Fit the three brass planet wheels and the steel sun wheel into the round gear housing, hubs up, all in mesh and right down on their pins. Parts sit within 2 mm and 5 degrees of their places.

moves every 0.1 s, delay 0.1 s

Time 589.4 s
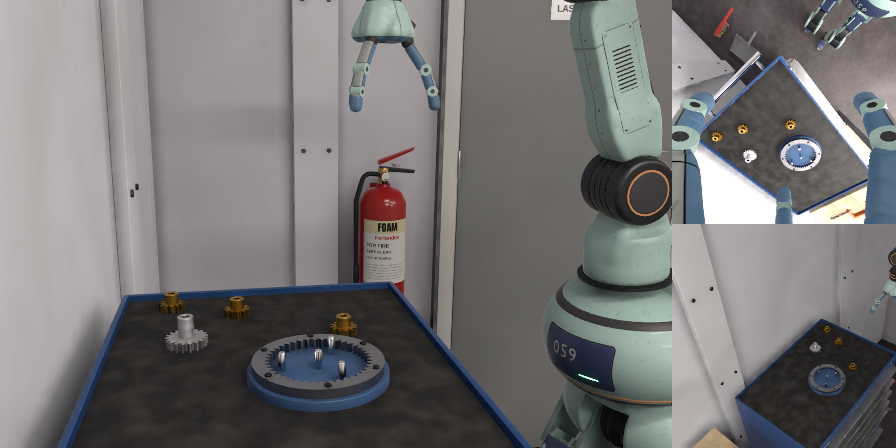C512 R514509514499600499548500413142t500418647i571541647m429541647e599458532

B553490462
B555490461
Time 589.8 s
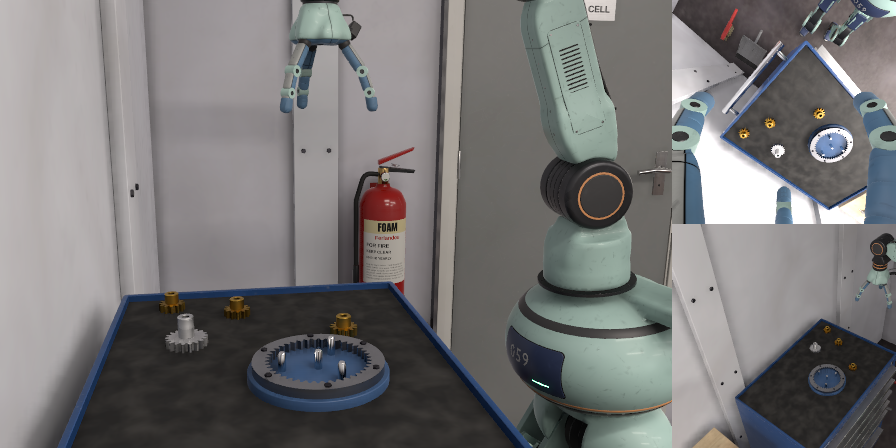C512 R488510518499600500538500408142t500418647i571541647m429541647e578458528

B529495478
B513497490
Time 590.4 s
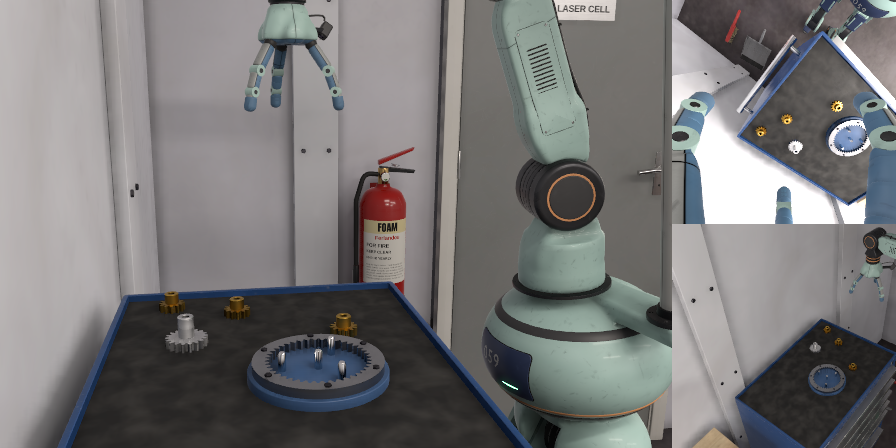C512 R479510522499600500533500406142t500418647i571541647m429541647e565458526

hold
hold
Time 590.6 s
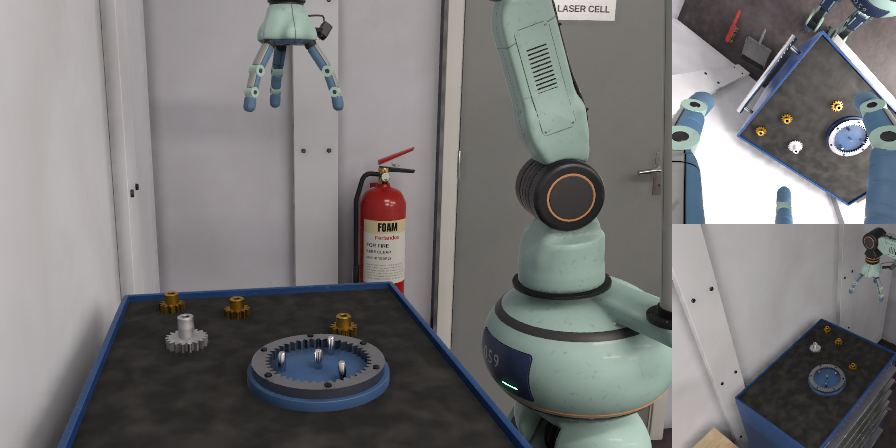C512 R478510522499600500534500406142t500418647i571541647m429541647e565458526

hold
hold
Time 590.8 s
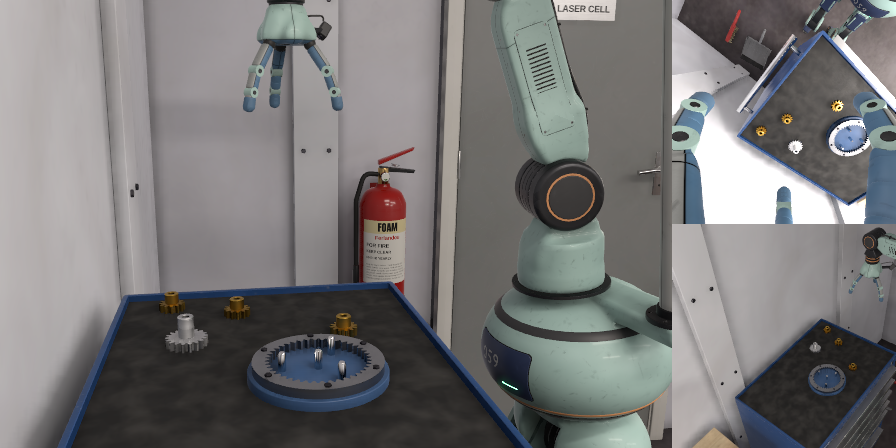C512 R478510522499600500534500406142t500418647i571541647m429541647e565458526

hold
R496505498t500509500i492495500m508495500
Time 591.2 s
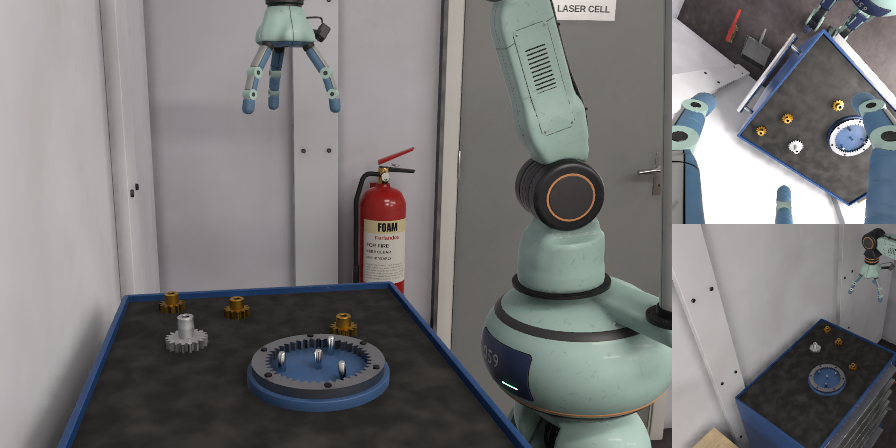C512 R477511521499600500534500406138t500423647i567538647m433538647e564458526

R477527490t500508499i491495499m509495499
R472533487t500506500i491495500m509495500
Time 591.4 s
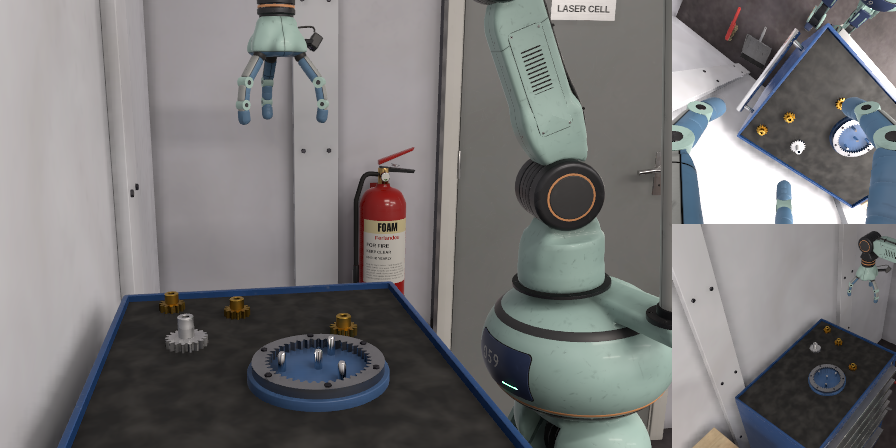C512 R473516520499600500533500406124t500430647i560535647m440535647e561459526

R469537485t500505500i491494500m509494500
R468539485t500506500i490494500m510494500
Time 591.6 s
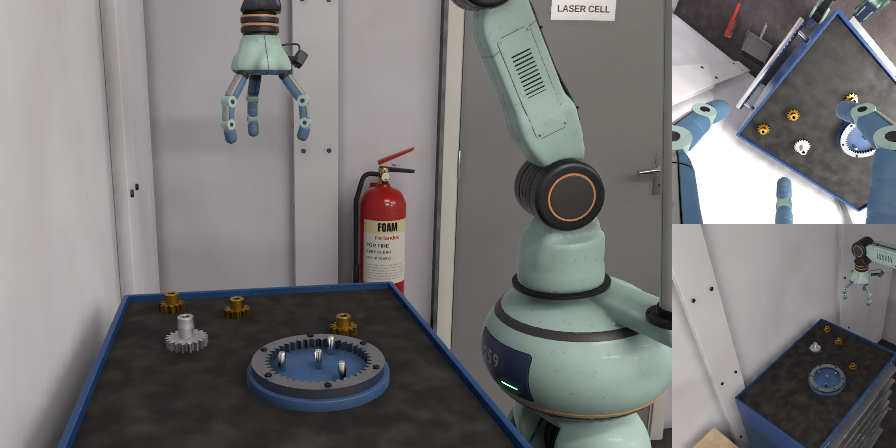C512 R467523517500600500534500406112t500434647i555532647m445532647e555462525

R468539485500500500500t500507500i490494500m510494500
R468538485t500508500i490495500m510495500
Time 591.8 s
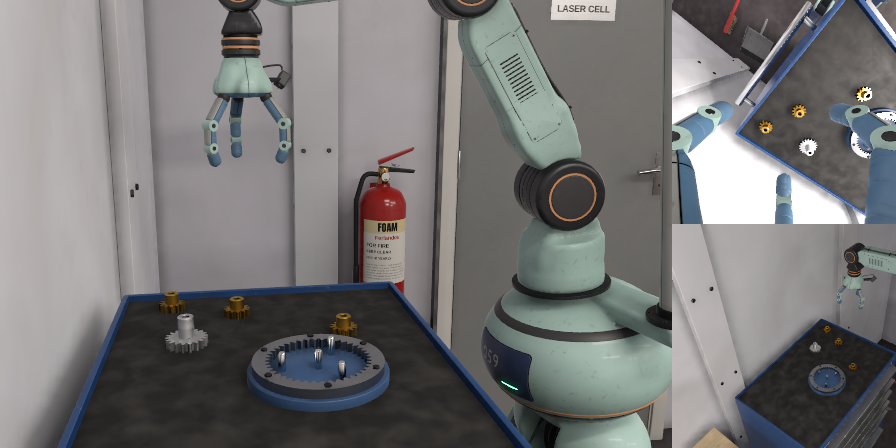C512 R460532514500600500533500406101t500437647i549528647m451528647e548465524

R467538485t500508500i490494500m510494500
R468538485t500508500i490494500m510494500
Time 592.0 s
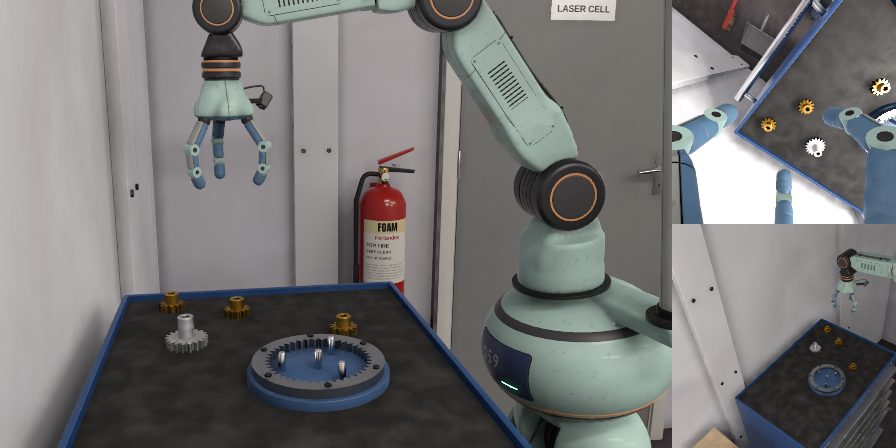C512 R452540511500600500534500406090t500442647i544525647m457525647e540470522

R468539485t500508500i490494500m510494500
R469540486t500509500i489494500m511494500
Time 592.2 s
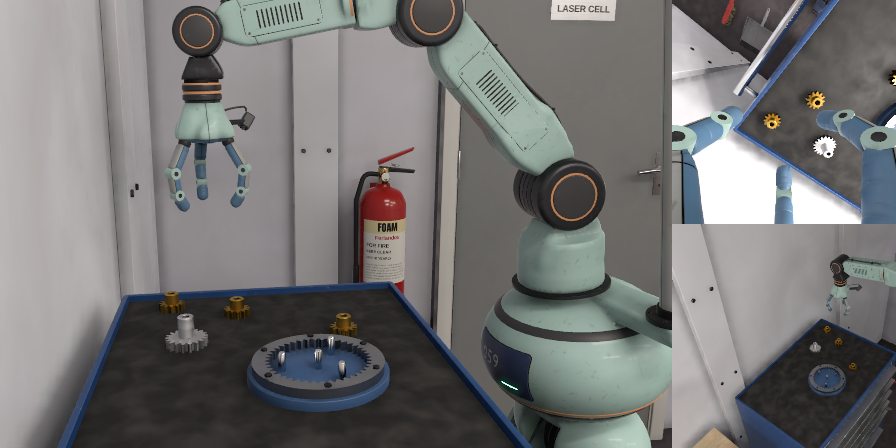C512 R445549508501600500534500406077t500447647i538522647m462522647e532476520

R471540487t500511500i489494500m511494500
R475539488t500512500i494497500m506497500
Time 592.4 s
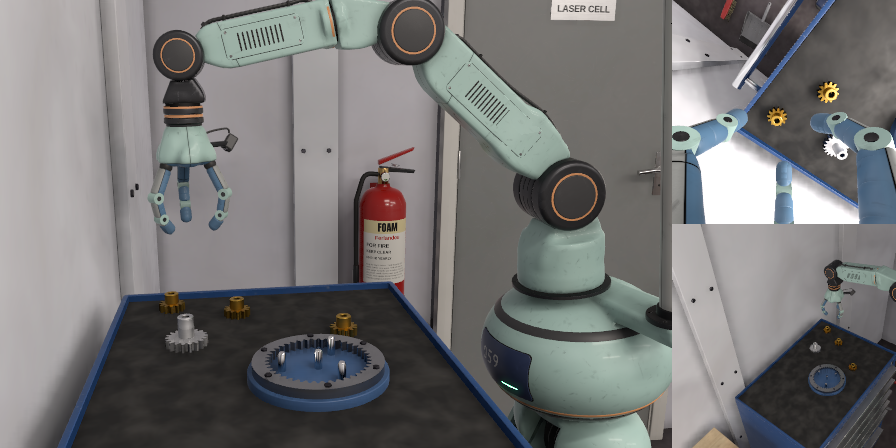C512 R437560504501600500534500406061t500454647i530517647m470517647e522487518

R480536491t500512500i495497500m505497500
R488528495t500512500i497498500m503498500
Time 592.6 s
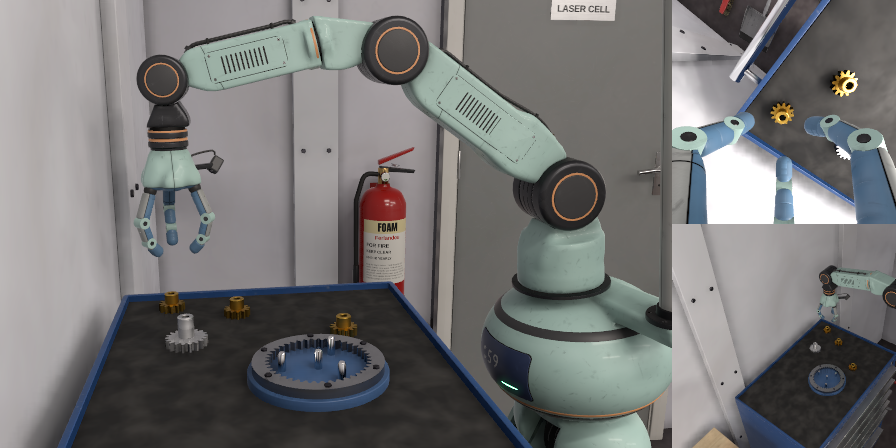C512 R433566503501600500534500406053t500460647i527516647m473516647e519491517

R494520498t500503499i495497498m505497498
R498510499t500511496i483490493m517490493
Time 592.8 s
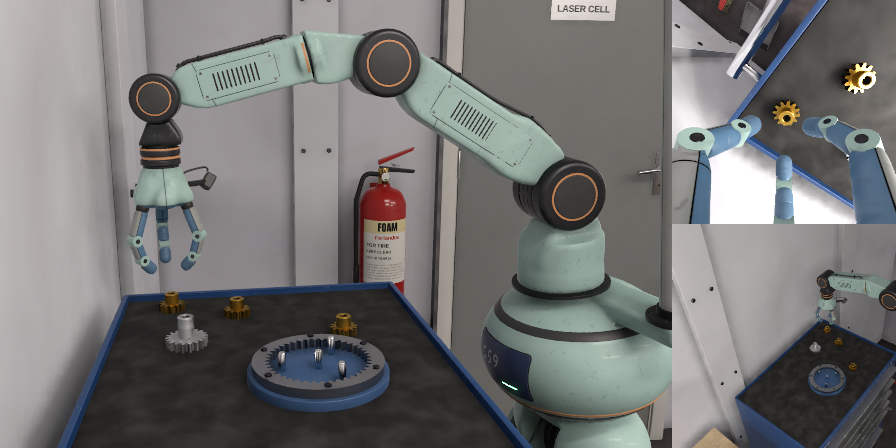C512 R431572502500600500533500406045t500467647i525515647m474515647e516495516

Rt500504499i496498499m504498499
R500500500t500513497i488493495m512493495
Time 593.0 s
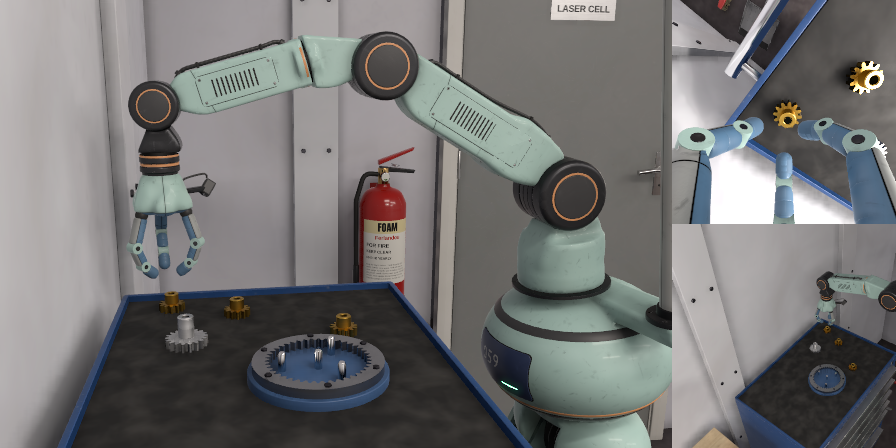C512 R431573502500600500533500406031t500471645i518510644m482510644e515496516

Rt500499502i508505503m492505503
R500501500t500498502
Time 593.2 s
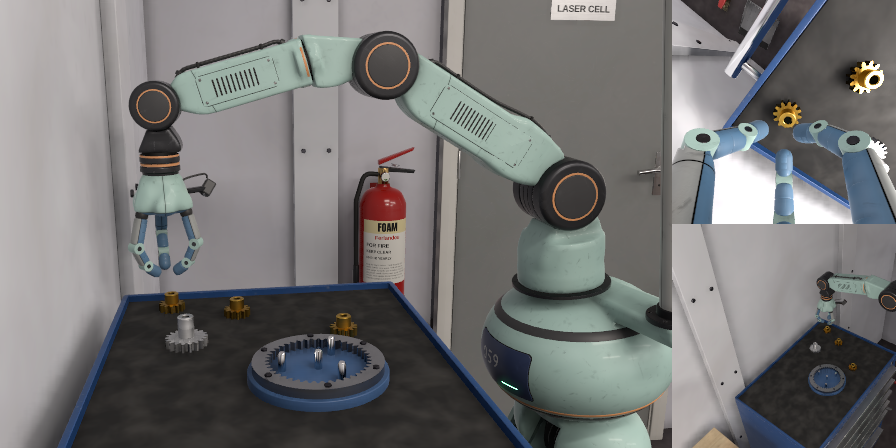C512 R431573502500600500533500406023t500476644i515509643m485509643e516496516

R501506500
R502512500i502501502m498501502
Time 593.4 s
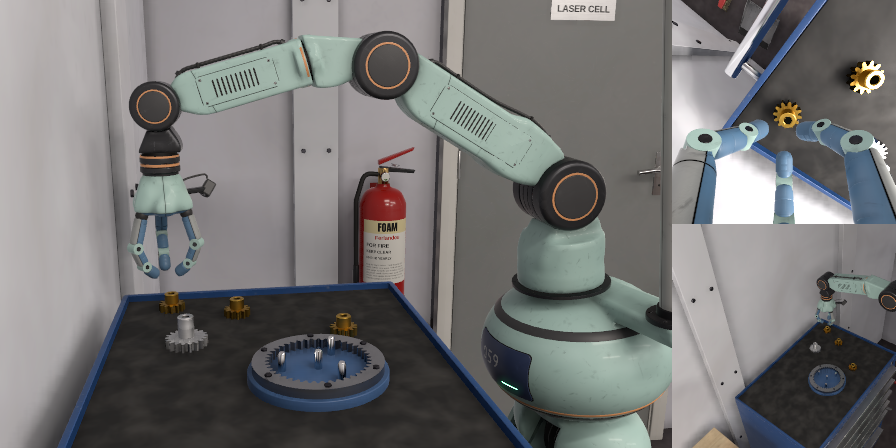C512 R431574502500600500533500406035t500473646i521512645m479512645e516496516

R503514499t500503499i495497499m505497499
R502513499t500505500i497498500m503498500
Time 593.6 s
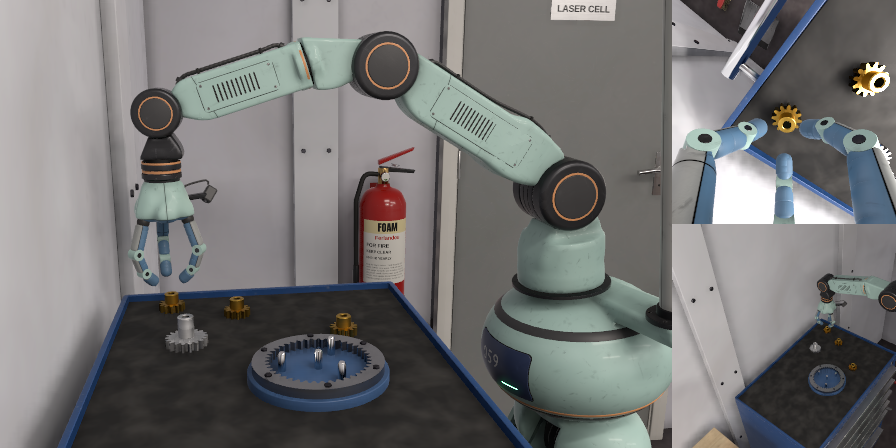C512 R431577502500600500533500406038t500472647i523513646m477513646e515496516

R502514500i497498500m503498500
R501516500t500504501i498498501m502498501
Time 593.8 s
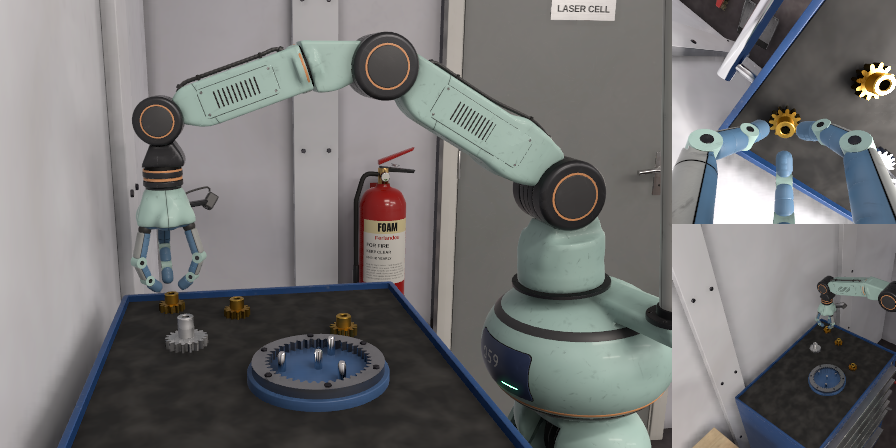C512 R432579501500600500533500406030t500476646i519511646m480511646e515496516

R500513500t500504500i497498501m503498501
R500508500t500505500i496498500m504498500
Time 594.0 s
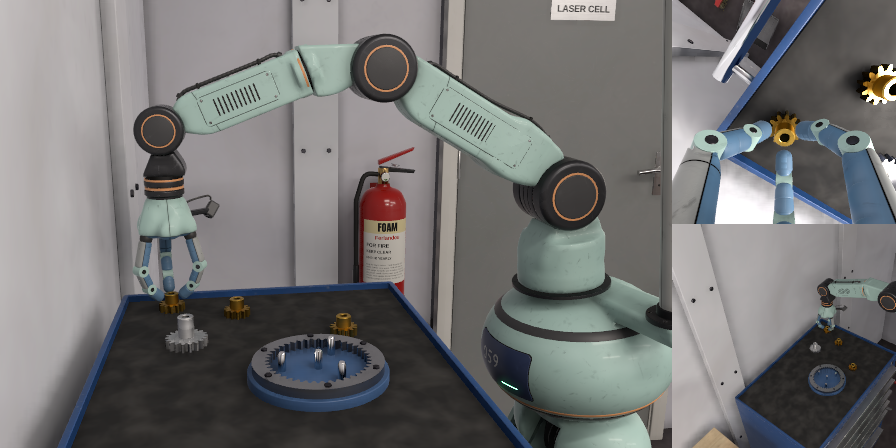C512 R432583501500600500533500406028t500478647i519511646m481511646e515497516

Rt500505500i496498500m505498500
R500501500t500505500i495497500m505497500
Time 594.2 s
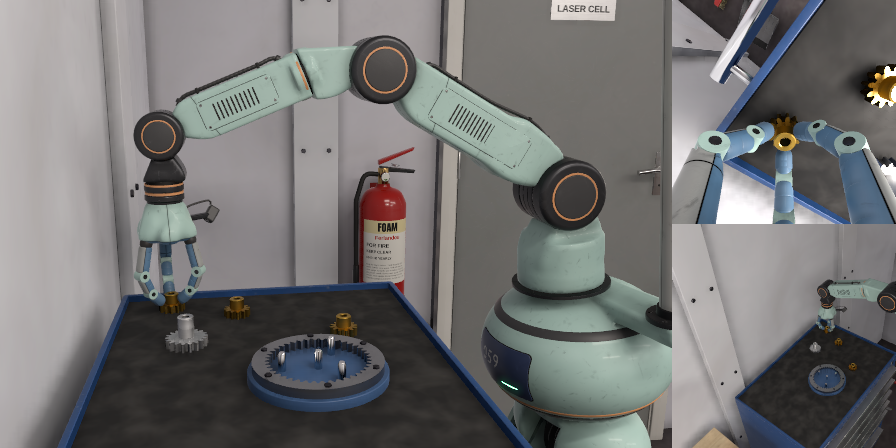C512 R432584501500600500533500406022t500481647i517510647m483509647e515498516

Rt500505500
Rt500501499i498499499m501499499
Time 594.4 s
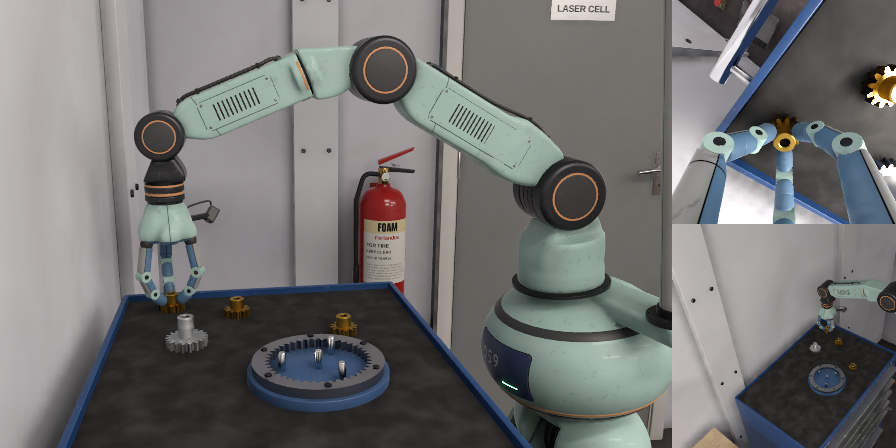C512 R432584501500600500533500406018t500483647i515509647m485509647e515498516

Rt500504498i494497497m506497497
Rt500508496i489494494m510494494
R500500500t500510495i487492492m513493493
R500498500
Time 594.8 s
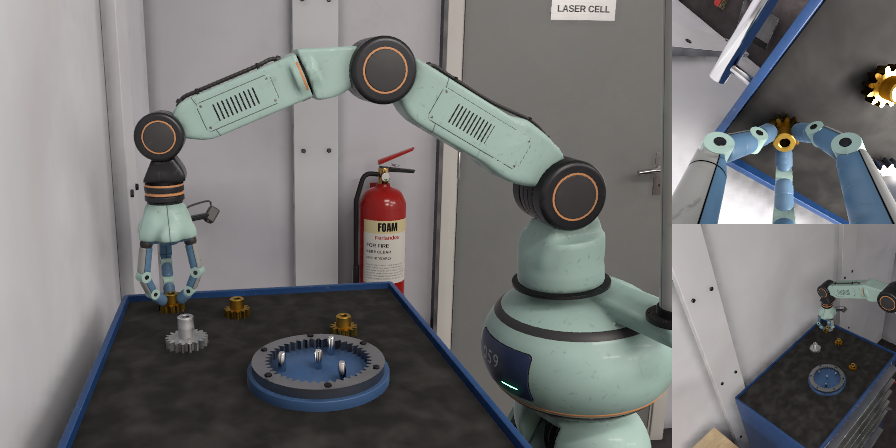C512 R432584501500600500533500406016t500484646i515508647m486508646e514498516

R500494500t500506497i491495495m508496496
R502487498
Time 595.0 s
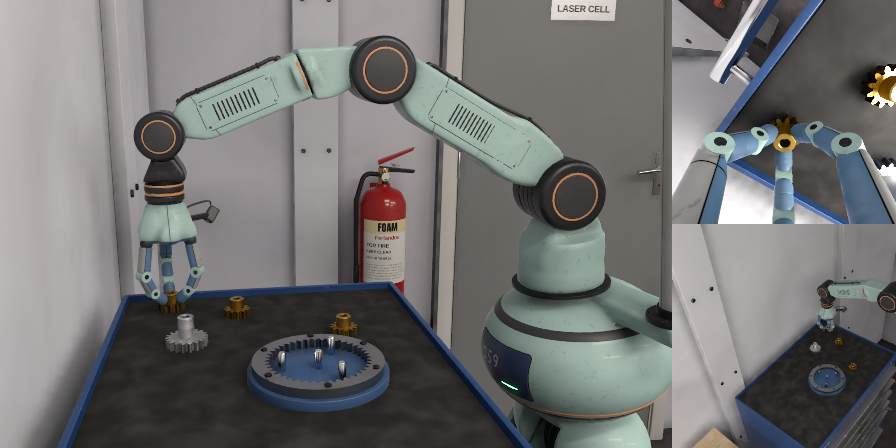C512 R432584501500600500533500406016t500484646i514508646m487507646e515498516

R505480495i491495496
R515475486500498500500
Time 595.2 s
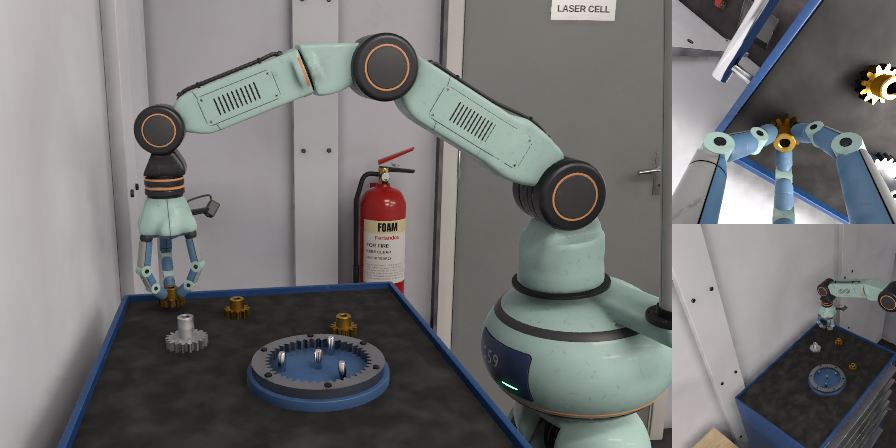C512 R433581501500600500533500406016t500484646i515508646m486507646e515497516

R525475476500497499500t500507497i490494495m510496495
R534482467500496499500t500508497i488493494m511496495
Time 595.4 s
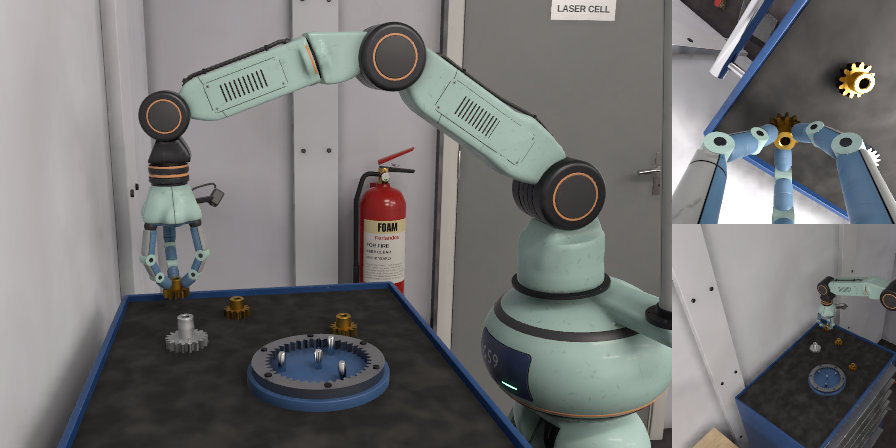C512 R436575497500600500535500406016t500484646i515509647m486507646e518493515

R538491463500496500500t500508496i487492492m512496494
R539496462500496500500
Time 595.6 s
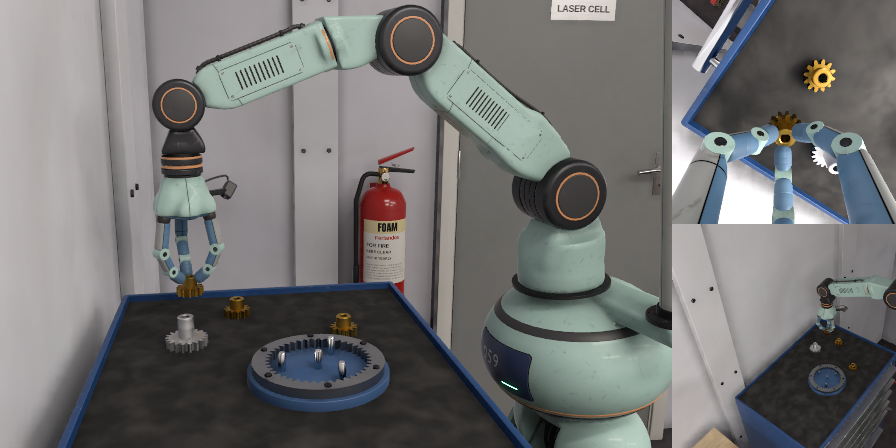C512 R444572489500600500538500407015t500485646i515509647m487506646e523487512

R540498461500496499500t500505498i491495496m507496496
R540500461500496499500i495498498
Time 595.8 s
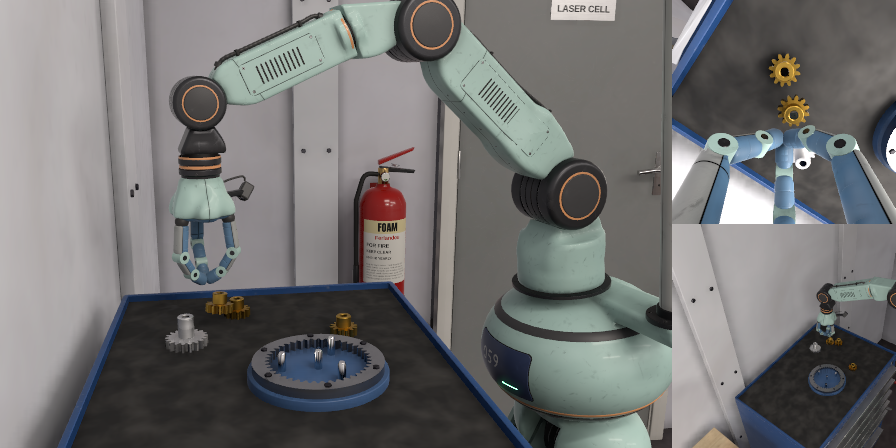C512 R452571481500600500541500409000t500491643i507503642m494504642e529482509

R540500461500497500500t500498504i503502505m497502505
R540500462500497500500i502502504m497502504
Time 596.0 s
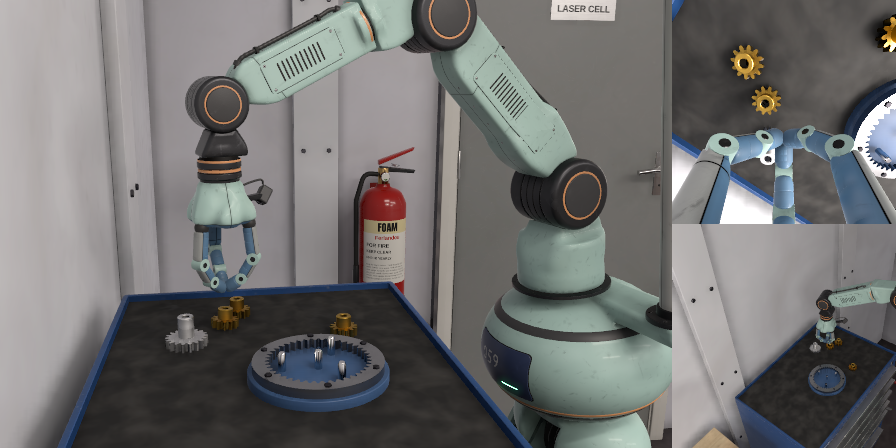C512 R461572472500600500543500410000t500491644i506503643m494503642e534479506

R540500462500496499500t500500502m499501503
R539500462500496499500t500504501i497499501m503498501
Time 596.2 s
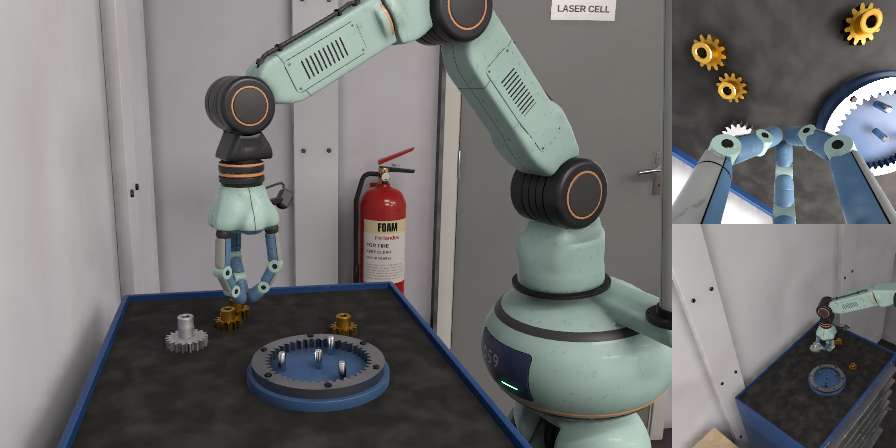C512 R469572463499600501545501411005t500489646i509505646m491505646e538476503

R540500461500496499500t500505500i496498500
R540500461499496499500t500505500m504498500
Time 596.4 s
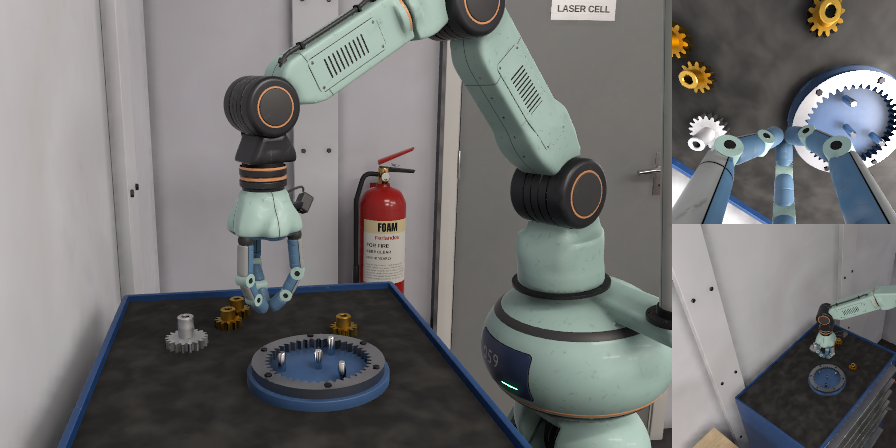C512 R477571455500600501548501412002t500491647i508505647m492504647e542474500

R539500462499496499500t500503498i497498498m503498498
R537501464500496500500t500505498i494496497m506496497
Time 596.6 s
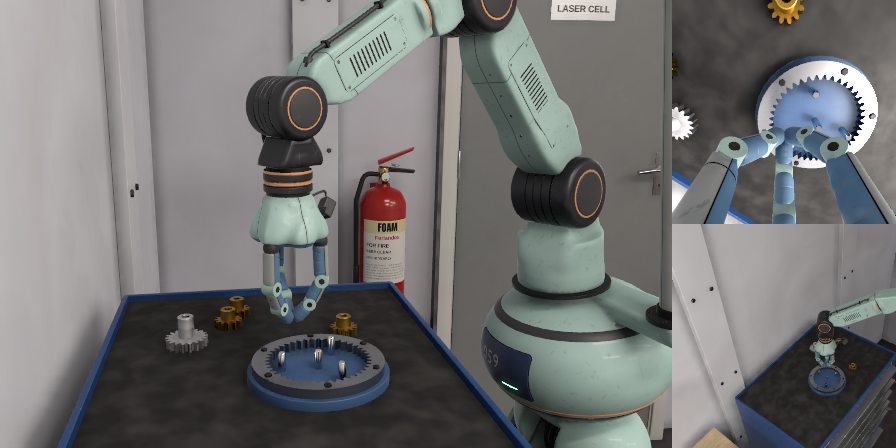C512 R486572446500600500551500414000t500493648i507504647m493504648e546473498

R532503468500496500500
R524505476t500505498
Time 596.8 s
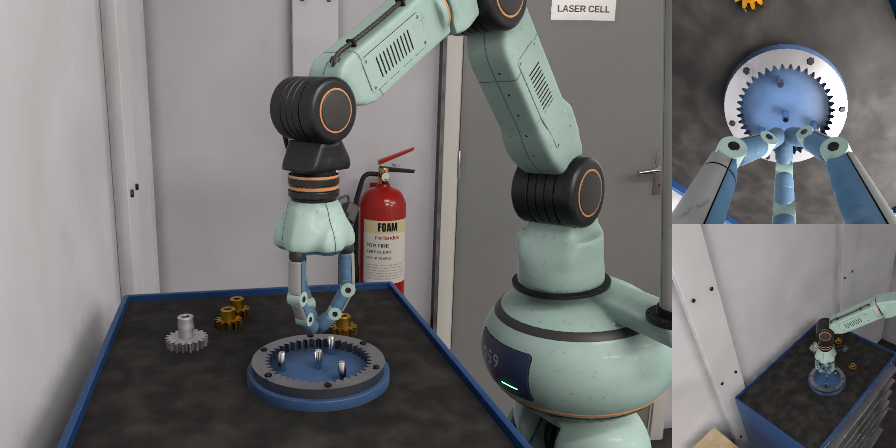C512 R493572438500600501553501415000t500493647i507504647m493504647e549473495

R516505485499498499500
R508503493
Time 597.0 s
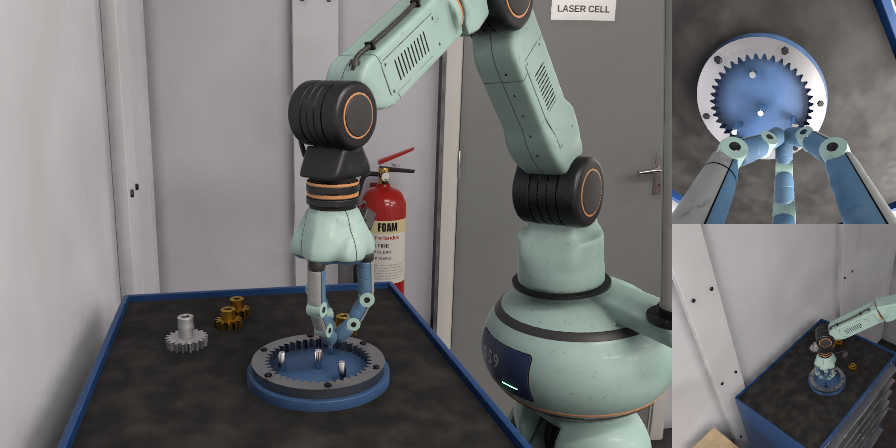C512 R498573433500600501555501416000t500493647i507504647m493504647e550473492

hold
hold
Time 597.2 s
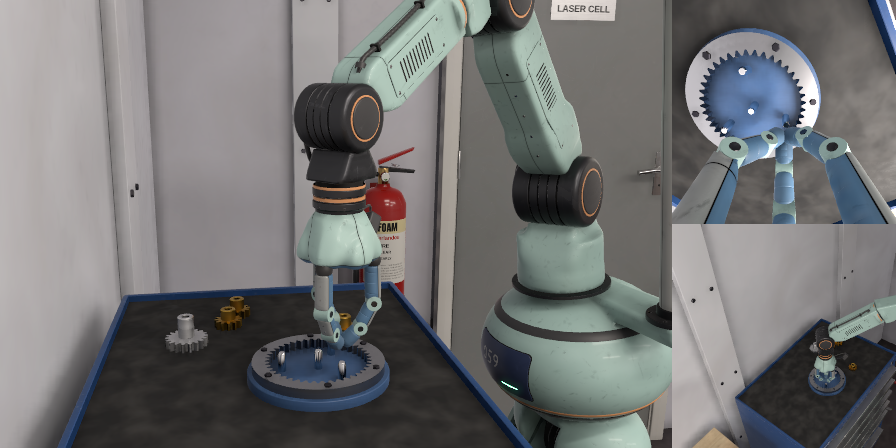C512 R499573432500600500555500417000t500493647i507504647m493504647e551473491

hold
R495500505500499500500t500503498i497498497m504498497
R490499511500498500500t500493499i505503499m495503499
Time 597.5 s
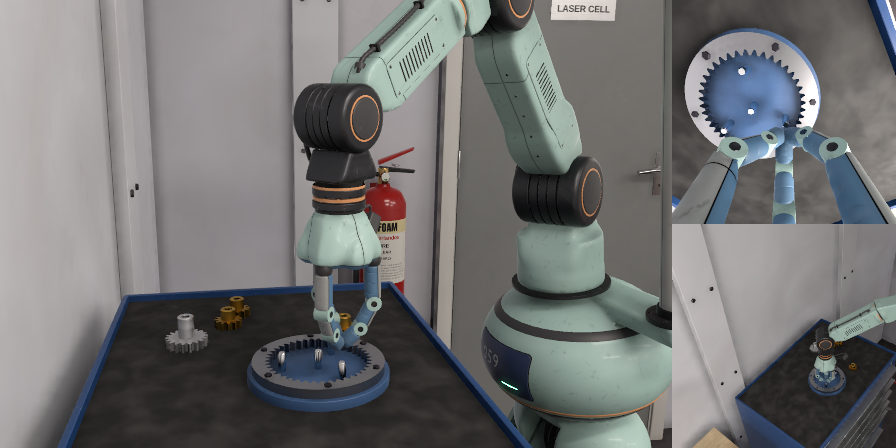C512 R499573432500600500555500417000t500493647i507504647m493504647e551473491

R484499518500498500500t500484499i514508499m486508499
R479499525500497500500t500481500i517510500m483510500
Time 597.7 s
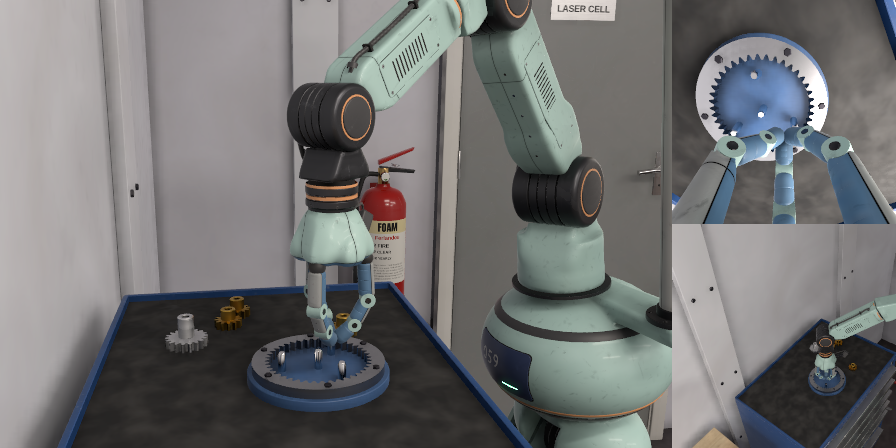C512 R497573436500600500557500418003t500490646i508505646m492505646e550473492

R473500532500497500500t500485500
R469500536500497500500
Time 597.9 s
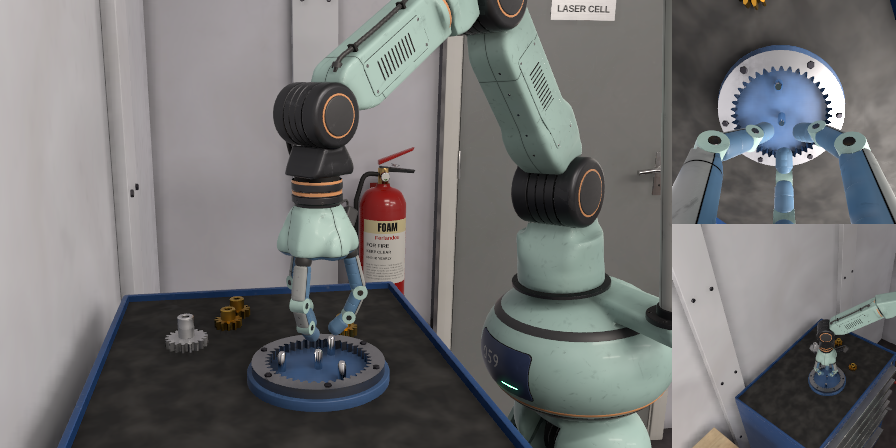C512 R492573442501600500559500419029t500477647i519511646m481511646e549473495

R467500538500497500500
R466500538500496500500
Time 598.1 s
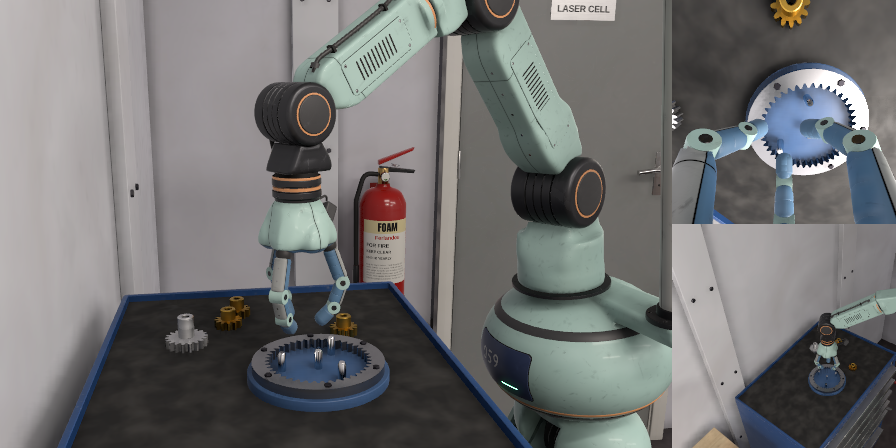C512 R485573450501600500560499420038t500473646i524514646m477514647e547473498

R467500538501496501500
R468500538501497501500
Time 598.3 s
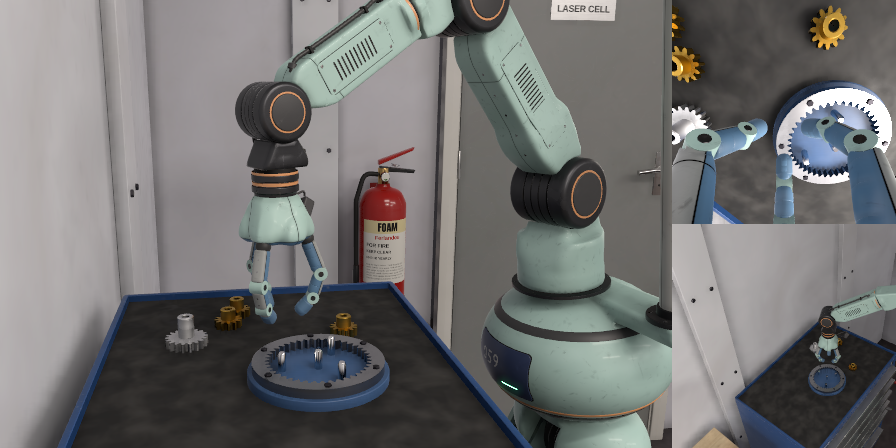C512 R478573459501600499563499422040t500472646i524514647m476514647e544473501

R468500537500497500500
R467501537500497500500
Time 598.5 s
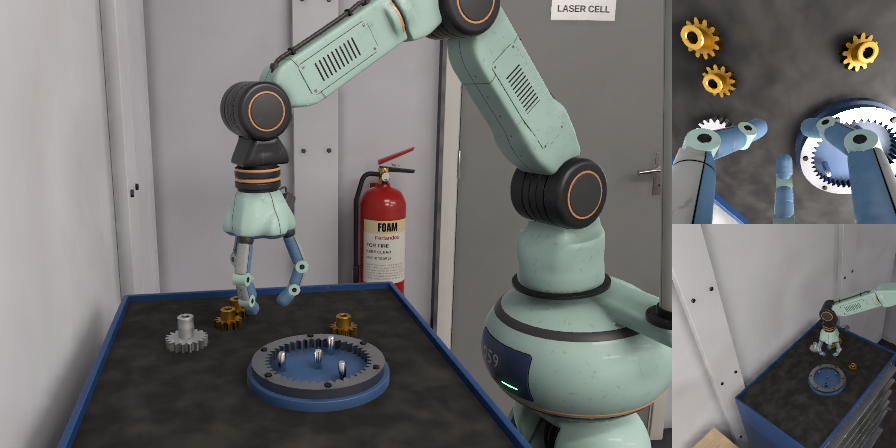C512 R471573467500600500565499424040t500472646i524514647m476514647e541474504

R470504534501497500500
R475505530501497501500
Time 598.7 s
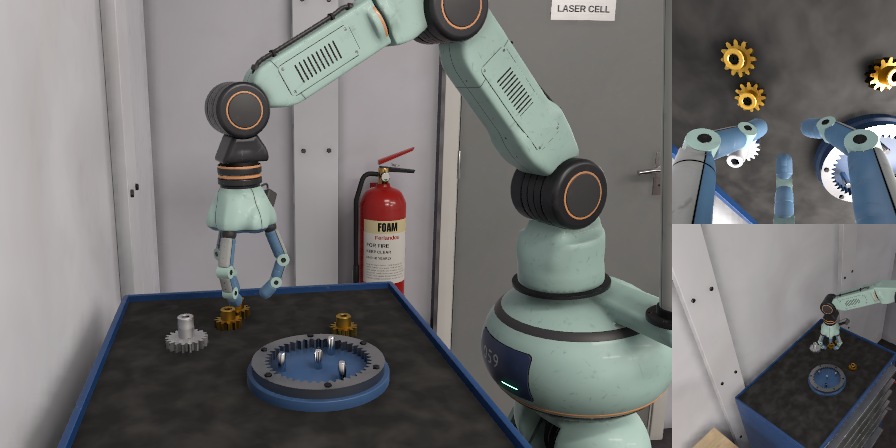C512 R464574475501600500566499425040t500472646i524514647m476514647e538476506

R483507521500497501500
R489507512
